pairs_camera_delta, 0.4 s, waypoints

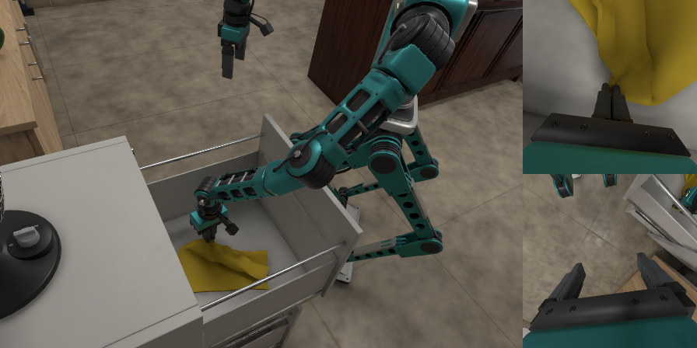R -77 -310 1038, -11 66 74, -28 70 -66, 94. L -155 182 1083, -12 66 74, -79 40 -47, 7. Camera 1326, 11 -66 -74

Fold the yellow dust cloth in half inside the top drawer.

R: position x=+0 y=+0 z=+0 | L: position x=+0 y=+1 z=-2 rotation rx=+0.1 ry=-0.4 rz=-0.3 grip=-3
